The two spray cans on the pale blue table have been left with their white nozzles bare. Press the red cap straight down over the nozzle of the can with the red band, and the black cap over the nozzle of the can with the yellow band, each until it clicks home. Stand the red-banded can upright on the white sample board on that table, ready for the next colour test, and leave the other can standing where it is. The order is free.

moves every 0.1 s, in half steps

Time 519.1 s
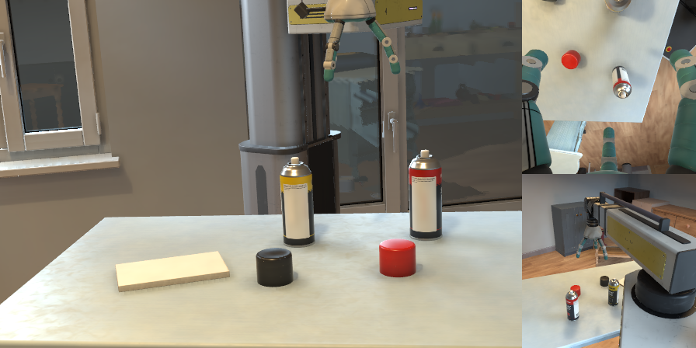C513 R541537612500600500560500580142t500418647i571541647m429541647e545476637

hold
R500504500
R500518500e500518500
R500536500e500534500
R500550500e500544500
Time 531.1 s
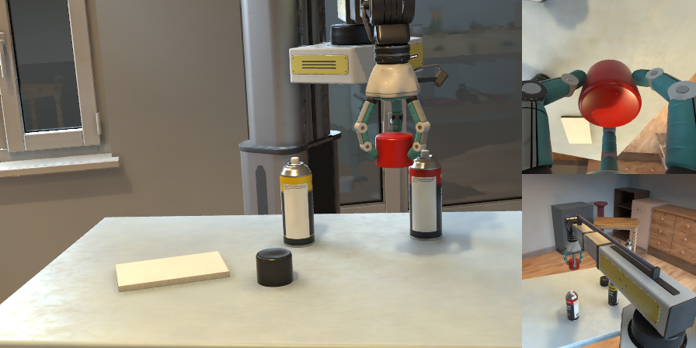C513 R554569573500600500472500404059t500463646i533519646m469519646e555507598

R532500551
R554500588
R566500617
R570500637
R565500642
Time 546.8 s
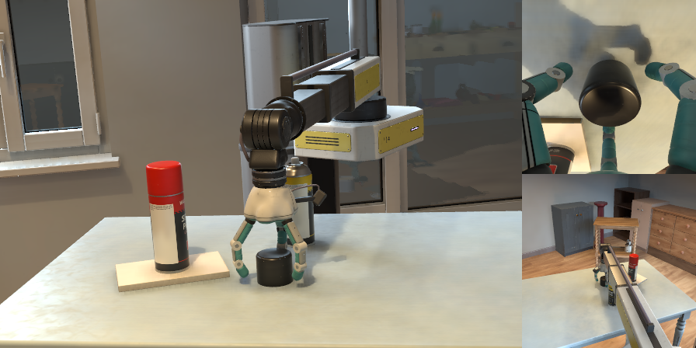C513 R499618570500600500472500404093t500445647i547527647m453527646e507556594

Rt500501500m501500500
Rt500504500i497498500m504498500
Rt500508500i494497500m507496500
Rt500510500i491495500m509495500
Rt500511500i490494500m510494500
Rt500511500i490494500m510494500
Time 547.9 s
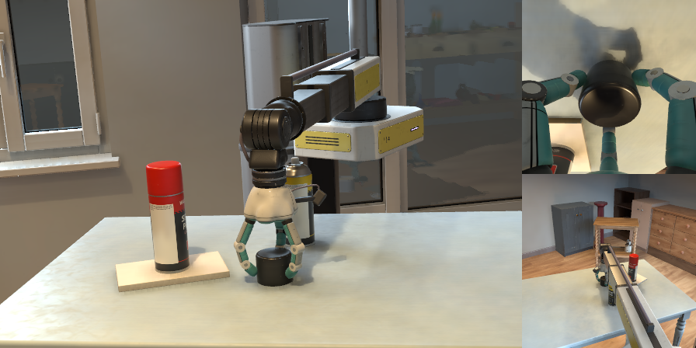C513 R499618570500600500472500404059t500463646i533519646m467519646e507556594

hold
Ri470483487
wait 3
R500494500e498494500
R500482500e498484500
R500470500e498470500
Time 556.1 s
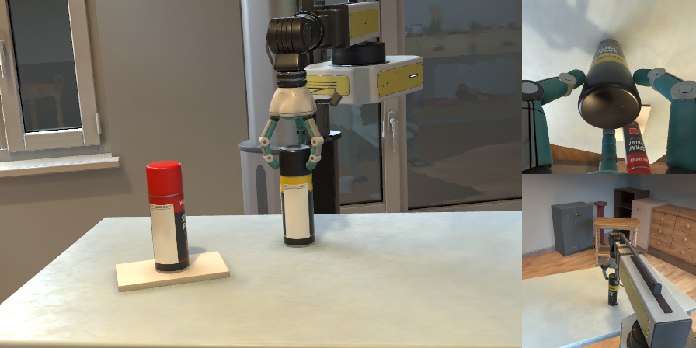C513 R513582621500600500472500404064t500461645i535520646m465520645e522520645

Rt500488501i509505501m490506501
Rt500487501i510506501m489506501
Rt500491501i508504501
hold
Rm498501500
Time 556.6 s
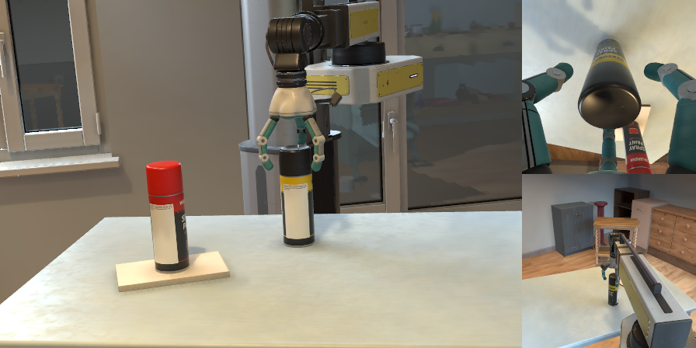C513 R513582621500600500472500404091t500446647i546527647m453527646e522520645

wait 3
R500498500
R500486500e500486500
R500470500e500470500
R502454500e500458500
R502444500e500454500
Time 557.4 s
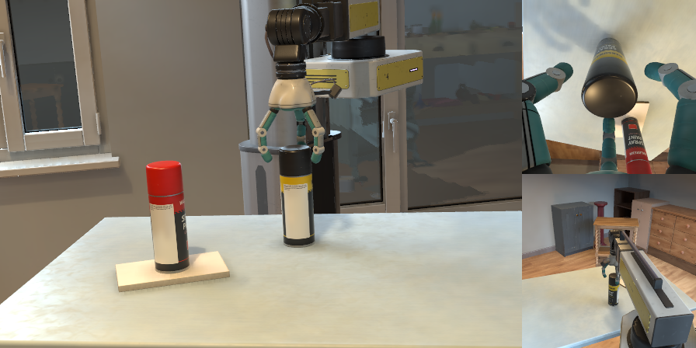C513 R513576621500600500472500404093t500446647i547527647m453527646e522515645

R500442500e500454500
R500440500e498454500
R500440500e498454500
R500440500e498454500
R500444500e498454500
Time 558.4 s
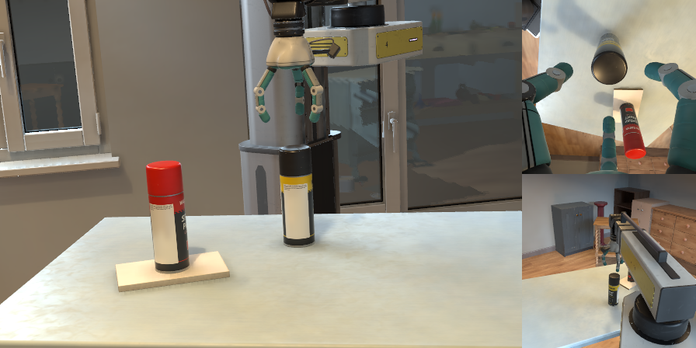C513 R513558621500600500472500404093t500446647i547527647m453527646e522496645

hold
hold
hold
hold
hold
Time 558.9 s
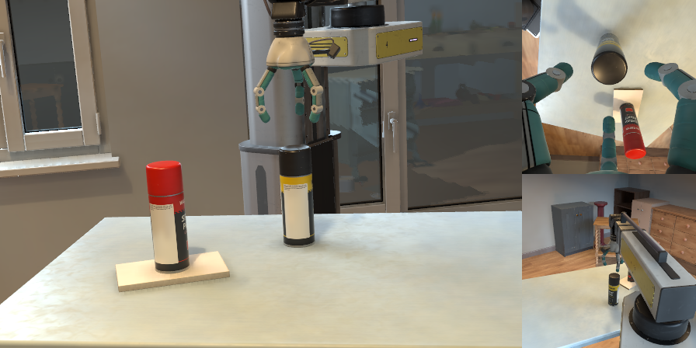C513 R513558621500600500472500404093t500446647i547527647m453527646e522496645

hold
hold
hold
hold
hold
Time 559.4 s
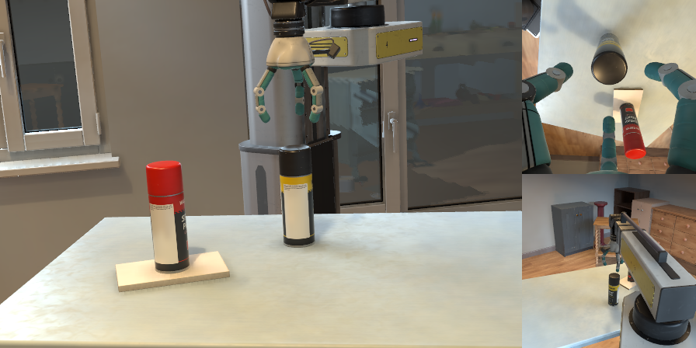C513 R513558621500600500472500404093t500446647i547527647m453527646e522496645

done
